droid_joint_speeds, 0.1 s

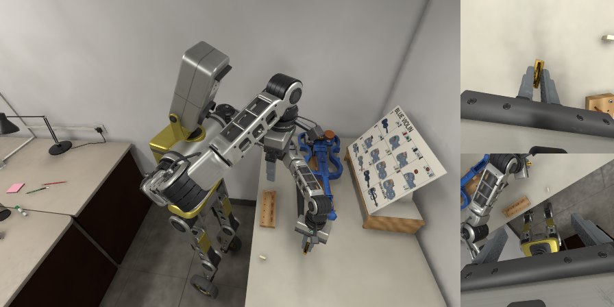R joints 130 18 -87 73 -55 114 -116, 397 -73 495, 0 0 -100, 0 -100 0, 110. L joints 71 2 -78 55 77 -78 -43, 524 -50 72, -2 -24 -97, -100 6 0, 13. Torso joints 483. Base. Camera 524 -513 931, -40 63 -66, 88 47 -9

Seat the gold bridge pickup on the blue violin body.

[-0.01, 0.02, 0.00, 0.04, 0.00, -0.02, 0.01, 0.00, 0.03, 0.78, 0.09, 0.94, -0.04, -0.23, 0.99, 1.00, 0.007, 0.000, 0.000, 0.00]
